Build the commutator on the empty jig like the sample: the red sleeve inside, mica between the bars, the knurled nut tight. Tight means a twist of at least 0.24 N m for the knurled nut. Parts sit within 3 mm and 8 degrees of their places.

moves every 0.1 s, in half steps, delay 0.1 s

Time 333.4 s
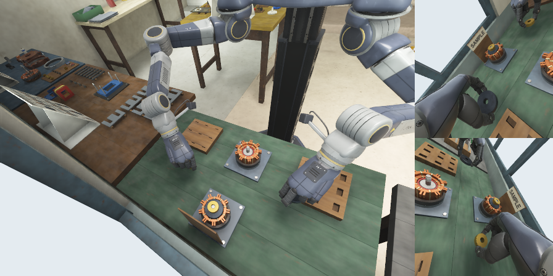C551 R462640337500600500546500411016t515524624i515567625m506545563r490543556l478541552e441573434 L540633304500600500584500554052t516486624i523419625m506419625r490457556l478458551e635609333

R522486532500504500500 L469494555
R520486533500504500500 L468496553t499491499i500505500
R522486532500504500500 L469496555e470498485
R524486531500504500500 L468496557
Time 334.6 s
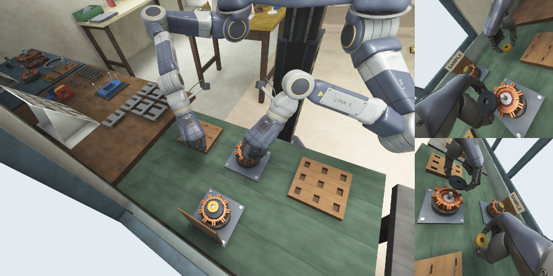C551 R472634351500600500539500408016t515524624i515567625m506545563r490543556l478541552e441560446 L518632340500600500584500554052t515486624i524419626m506419625r490457556l478458551e610608326

R503498503 L481508536
L489506524
L496502510
hold
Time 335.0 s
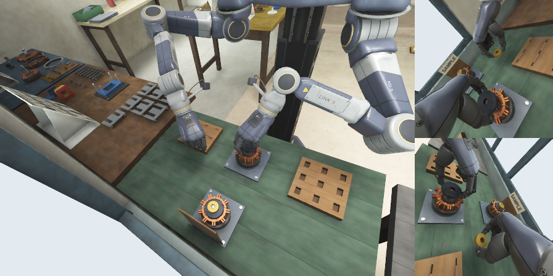C551 R472634351500600500539500408016t515524624i515567625m506545563r490543556l478541552e441560446 L514634347500600500584500554052t515486624i524419626m506419625r490457556l478458551e602609326

L503498501
hold
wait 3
Lt502491499i499505499
L504498500
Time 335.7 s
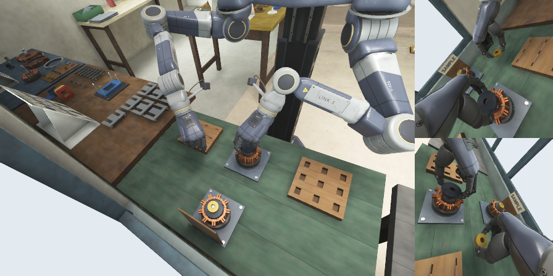C551 R472634351500600500539500408016t515524624i515567625m506545563r490543556l478541552e441560446 L514634347500600500584500554052t515486624i524419626m506419625r490457556l478458551e601609326

hold
L503498501
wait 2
L501498502
L498500501
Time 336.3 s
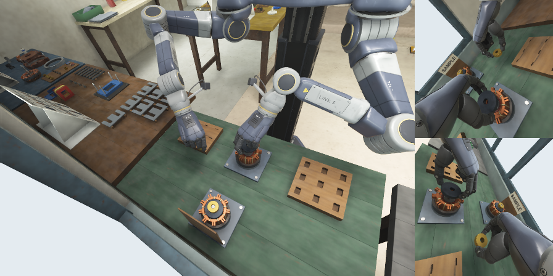C551 R472634351500600500539500408016t515524624i515567625m506545563r490543556l478541552e441560446 L514634347500600500584500554052t516486624i524419625m506419625r490457556l478458551e602610326

L496504502e499496498
L499506503
L501508502t499491499i499504500
L503508501
